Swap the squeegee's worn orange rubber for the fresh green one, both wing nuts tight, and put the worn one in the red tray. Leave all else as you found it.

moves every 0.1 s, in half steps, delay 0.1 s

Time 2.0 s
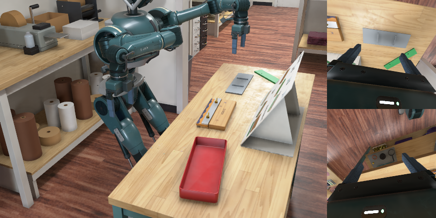C527 R458656552499600502552499585110e506602610 L592643678500600500553500585110e569600748

hold
B505500500
B518500500
B532500500
B539500500
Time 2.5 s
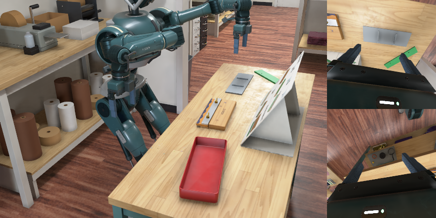C527 R463656548499600502552499585110e512602607 L598642674501600500553500585110e575600745

B534500500
B520500500
hold
hold
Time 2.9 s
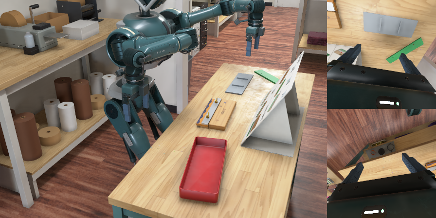C527 R472656543498600502552499585110e521602602 L607643669500600500553500585110e584600740

hold
hold
hold
hold
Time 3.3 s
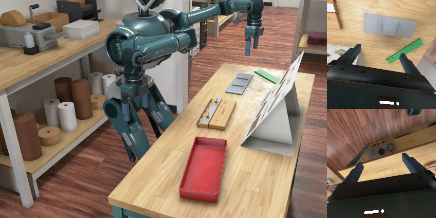C527 R472656543499600502552499585110e520602602 L606643669500600500553500585110e583600740

L497502497500498500495
L476510480500492500500
L453518465500486500492
L440518462500484500500
L438518462500484500495
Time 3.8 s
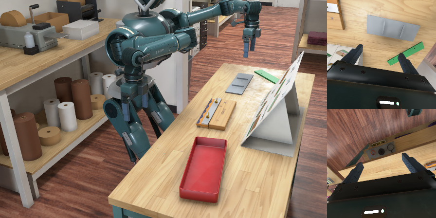C527 R472656543499600502552499585110e520602602 L598646664500600500545500589099e584600737

L442518461500484500500
L446518459500482500494
L445518457500482500500
L448516460500484500500e496492462
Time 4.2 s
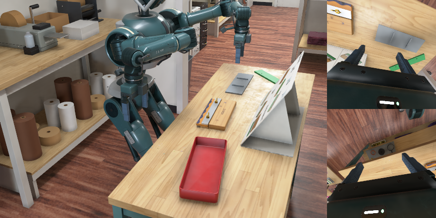C527 R472656543499600502552499585110e520602602 L587649656501600500535499594088e584600729

L468510473
L489502490498498501500
hold
L501500502
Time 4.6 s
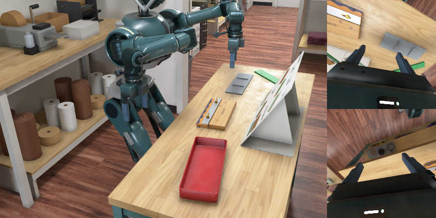C527 R472656543499600502552499585110e520602602 L581651651501600500530500596088e583599726

L497502497500498500495
L482508480500488500500
L467516462500476500489
L458518453500472500500
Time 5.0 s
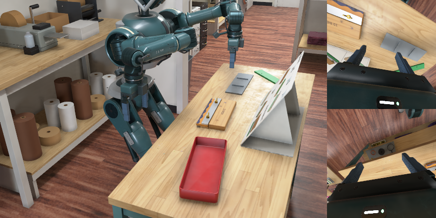C527 R472656543499600502552499585110e520602602 L577653647500600500521500598077e583599721

L456518452500472500495
L454518453500472500500
L457516454500472500494
L457516454500472500500
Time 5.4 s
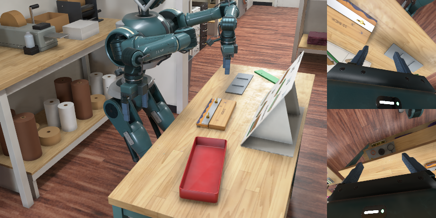C527 R472656543499600502552499585110e520602602 L569656639500600501502499600067e580599710

L458514458498474501500
L475508474498482501500e487494473
hold
L500500500
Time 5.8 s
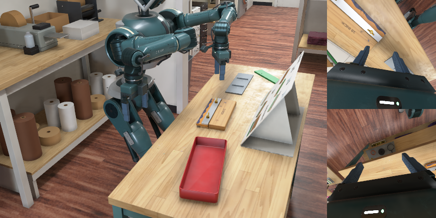C527 R472656543499600502552499585110e520602602 L562659632500600500486500599066e578599703

hold
hold
R499500498
R494500492497496503500
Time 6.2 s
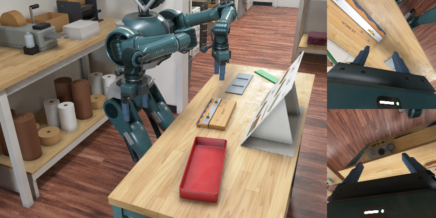C527 R472656543498600502552499586110e520602602 L562659632500600500486500599066e578599703

R486498484492492506500
R479496479487490510500
R473494471484488514500
R467492462482484517500
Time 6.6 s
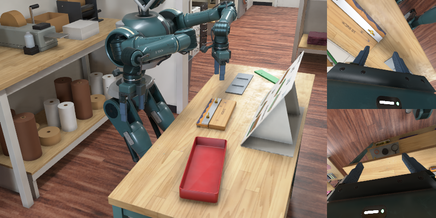C527 R468655538492599493545510589110e520604601 L562659632500600500486500599066e578599703

R459488455479480521500e499508494
R452480449477476526500e500508496
R446470446476474533500e500510496
R441462444474472539500
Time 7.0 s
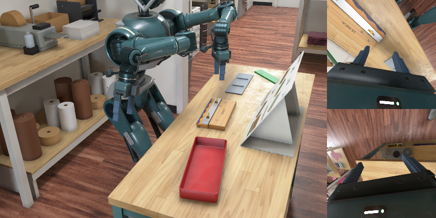C527 R457649526473592471521535591110e520606600 L562659632500600500486500599066e578599703

R437450441472472544500
R435438440473472552500e501524493
R435422440474472558500e501524493
R439408440475474565500e498522490
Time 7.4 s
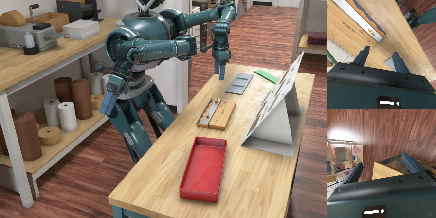C527 R445637515453572449489553584110e520611598 L562658632500600500486500599066e578599703

R445394444475476571500e499518494
R457378445477478574500e498518492
R470366450478480576500e498518490
R485358454477486579500e494516487
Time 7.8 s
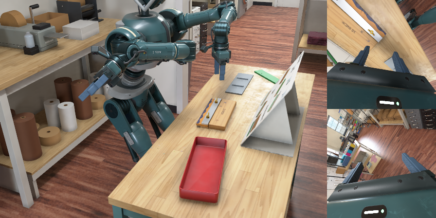C527 R435613503435530430447548570110e519614595 L562658632500600500486500599066e578599703

R499352461478492581500e495510489
R511350471479498583500e491504485
R519352484480506580500e491502485
R524362500479516578500e493506485
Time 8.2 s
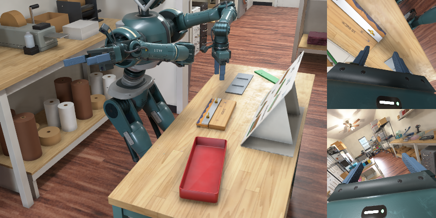C527 R436578497434472430425515565110e517614592 L562659632500600500486500599066e578599703

R531374514479526574500e491508485
R533390524481534568500e491508485
R528406538482544561500e486502480
R526424547483550554500e487502482
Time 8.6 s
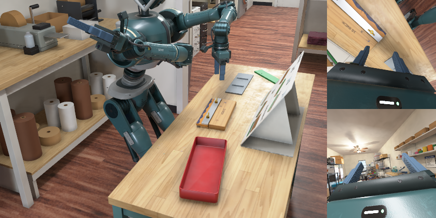C527 R441555503441433455445491583110e515615589 L562659632500600500486500599066e578599703

R525440554482556546500e488502484
R523452560482560537500e488500484
R520468563482564528500
R520482568482566519500
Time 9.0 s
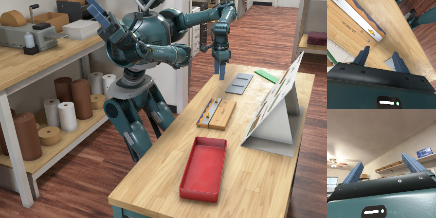C527 R445546515447416486485493599110e513614585 L562658632500600500486500599066e578598703

R520494568481566511500
R519502569482566504500
R518512567483566497500
R518520562482562491500
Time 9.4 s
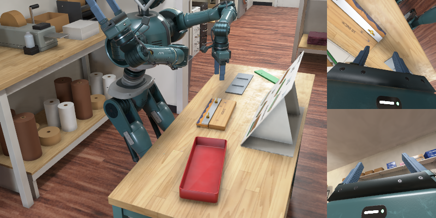C527 R449546530453415523534506594110e510613583 L562659632500600500486500599066e578598703

R520528557483558486500
R520532553483554482500
R517534547484552479500
R518536543485546478500
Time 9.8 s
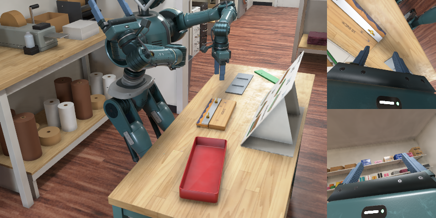C527 R453554544459427554573508567110e508612580 L562659632500600500486500599066e578598703

R519536535487540477500
R518536529489536476500
R516534526489532476500e491504491
R515530522488528479500
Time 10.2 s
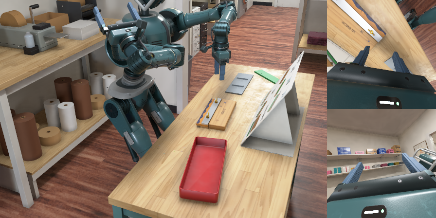C527 R457562550463439570589498546110e507612579 L562659632500600500486500599066e578599703

R514524516490522483500
R510520513493516485500
R509516509495514489500
R507512506497510493500
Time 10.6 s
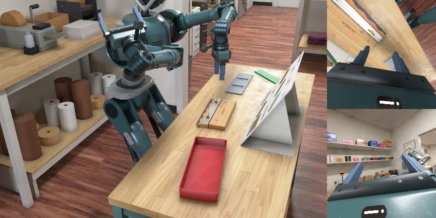C527 R459566553466446577593492535110e505612578 L562659632500600500486500599066e578599703

R502506504498504496500
hold
R500500500
hold
hold
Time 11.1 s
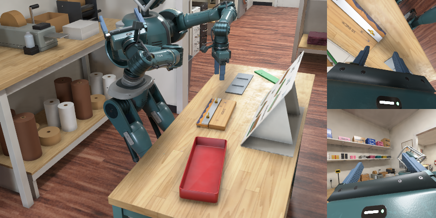C527 R460567553466447578594490534110e505612578 L562659632500600500486500599066e578599703

hold
R500498500
R499494498503500501500
R500488496504498505500
R502482495507496506500
R501478493510496507500
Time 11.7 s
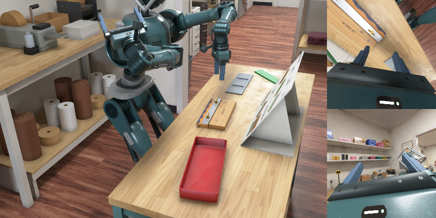C527 R460565552467444576593491535110e506612578 L562659632500600500486500599066e578599703

R503472492510494508500e503508501
R504466489514494511500
R507462486518494511500
R508460483519492513500
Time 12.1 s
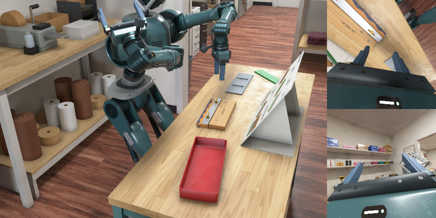C527 R460558550468435569593494538110e506613579 L562659632500600500486500599066e578599703

R510456480522492514500e506510504
R515452475525492515500e506512504
R518450472529494515500e507508506
R521450468531494514500e508508507
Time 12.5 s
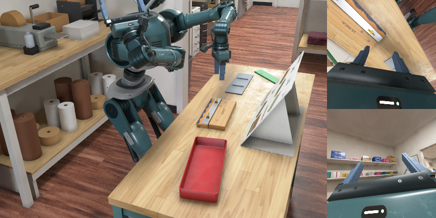C527 R463547545473419553591498542110e508615580 L562659632500600500486500599066e578599703

R523448465534494515500e511508510
R526450461535496514500e511508510
R527456459537500514500e508514507
R529460453542502514500e508516507
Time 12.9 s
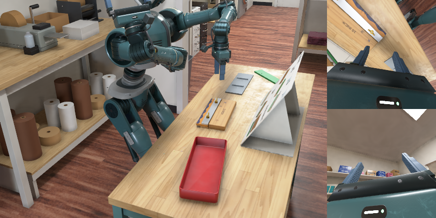C527 R468537538480408533590497544110e510617582 L562659632500600500486500599066e578599703

R529460449543502511500e510510511
R527466450544506508500e514508516
R525476449545508508500e514510516
R518484448546512505500e510518513
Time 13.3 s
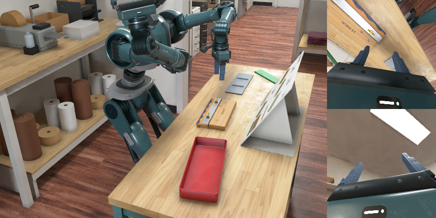C527 R474528528489401502592491539110e512619584 L562658632500600500486500599066e578598703

R512492450547516502500e510520511
R503496454547518501500e510514513
R491502462545520497500e506518508
R479508470542524496500e501524502
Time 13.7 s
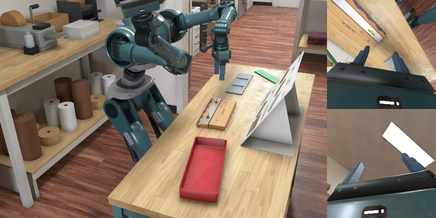C527 R476526517487407466596480520110e514623586 L562658632500600500486500599066e578599703

R468510479539528493500e497526497
R458508495532532488500e487528486
R453504513523534487500e479534479
R453498531513536485500e464540466
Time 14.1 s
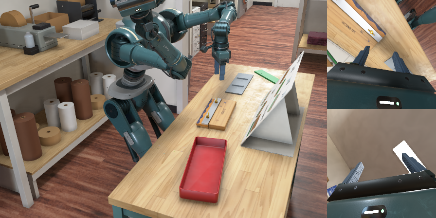C527 R468527516471419449595472491110e511629584 L562658632500600500486500599066e578599703

R458488552500536485500e448546454
R475482575484534490500e434550449
R502482594471532494500
R531488609458528500500
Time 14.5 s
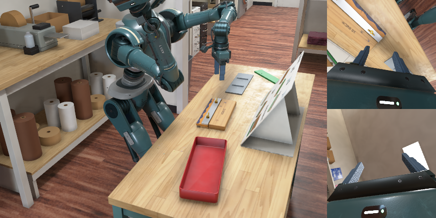C527 R462525529454419463588463472110e498639573 L562659632500600500486500599066e578599703

R562504619446522507500e395544449
R587524625439518515500e389534455
R606550629433512522500e390524463
R618574631428508529500e398510470
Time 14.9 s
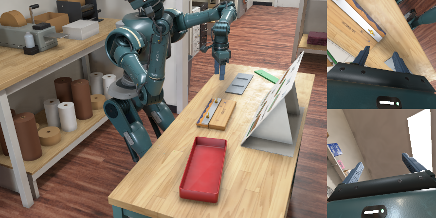C527 R477528555457410505587457475110e476647564 L562658632500600500486500599066e578599703

R621598629427508534500e409496474
R618620626428512535500e420486480
R607638622427514534500e435480484
R593652616425516528500e448474487
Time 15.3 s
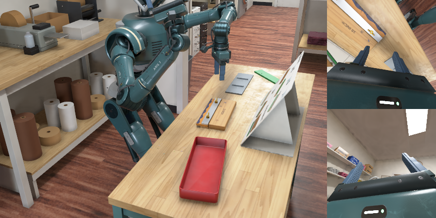C527 R505556586484422560596472490110e459646560 L562659632500600500486500599066e578599703

R580666606423518520500e459470488
R563674592423518509500e471468489
R543672575423514500500e481470491
R529658557423510491500e492470493
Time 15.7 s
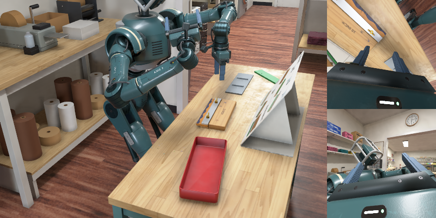C527 R518589604497459591597477493110e452640558 L562659632500600500486500599066e578599703

R519646542426504483500e499470494
R514632525430500477500e506472495
R511620510433494474500e511474495
R511606499436490472500e515470495
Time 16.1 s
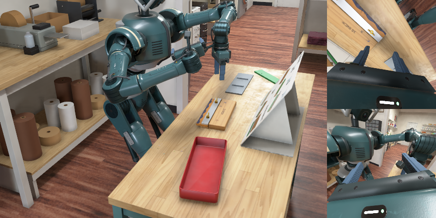C527 R522624611497518598592461510110e453635556 L562659632500600500486500599066e578599703

R510592489440486470500e514472496
R510582478440482470500e516472497
R512572468443480471500e514476498
R514560463446480474500e517474499
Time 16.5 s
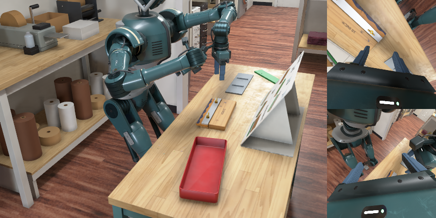C527 R525642606494559581578453540110e457629556 L562659632500600500486500599066e578599703

R514550458450480477500e515478500
R514540454451480481500e515474500
R512532450454478482500e513474500
R512524450458478484500e513478500
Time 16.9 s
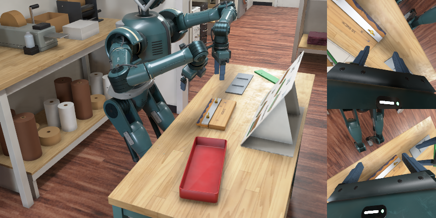C527 R528650597494582557565460565110e460624556 L562659632500600500486500599066e578599703

R510518451459482488500e509478500
R511512453463484491500e507478501
R510506456467484491500e507482501
R507502459471484494500e510484502
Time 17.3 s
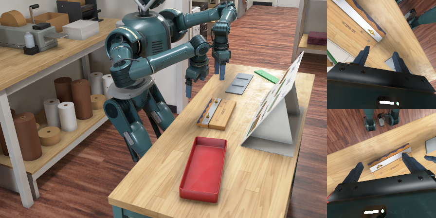C527 R531653585496596527549478584110e461619556 L562659632500600500486500599066e578599703

R507500464473486495500e503484501
R507498468476490496500
R505496473479492498500
R505496478484492499500
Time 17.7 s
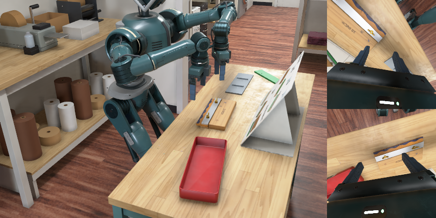C527 R533652579498599511542491590110e463617556 L562659632500600500486500599066e578599703

R503496483488494499500
R500496487491496500500
R501498493495498498500
R501500497
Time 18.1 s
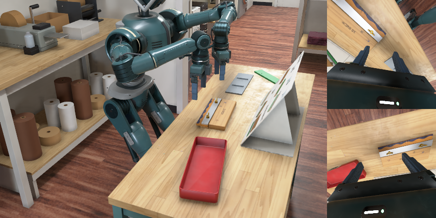C527 R534651575498600502538499592110e463616556 L562659632500600500486500599066e578599703

R500500500500500500500
R500500500
hold
R502502499500500500482 L499500498500498500495
R511518495507500497500 L497510488500486500500
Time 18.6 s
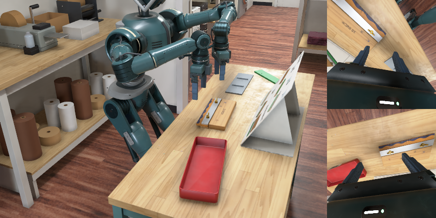C527 R534651575498600502538499593109e463616556 L562659632500600500485500599061e578599703

R524536489517500494465 L494520478500472500494
R528544485523500492500 L491528471500466500500
R530542484522500490465 L490528469500464500494
R530540484520500491500 L490528469500464500500
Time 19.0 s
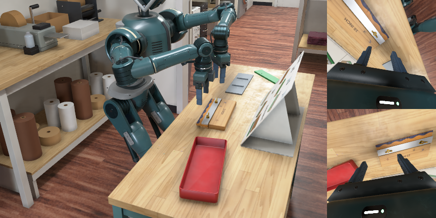C527 R539660572504599516537483591073e462621556 L560664627500600500463500593050e576601698

R529538487520500491500 L492526473500466500500
R518526492513500494500 L494516483500478500500
hold
hold
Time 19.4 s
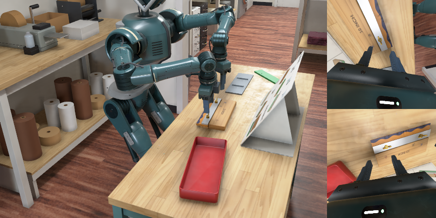C527 R543666570507596526536473589056e463624556 L558667623500600501448500585050e574602693

hold
R509514500500500500484e507500501 L498508496500486500500
R518530501500500500469e514502502 L497516495500472500497
R521536502 L497520495500466500500
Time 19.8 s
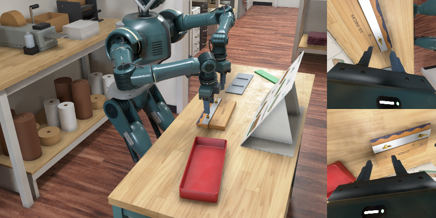C527 R545668570507596526536473589042e465624556 L558669622500600501439500579046e574603693

R521534502500500500468 L497520495500466500500
R521534502 L496518495500468500500
R521534503500500500476 L497518495500468500500
R517530503 L499518494500468500500
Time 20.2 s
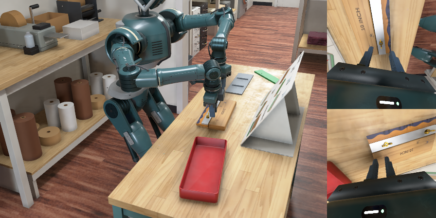C527 R550676571507596526536473589006e469627557 L556673621500600501421499562047e573604691

R513526500 L498518492500468500497
R508518498 L497518495500468500500
R502514499 L497520497500472500500
R500512500 L497522499500484500500
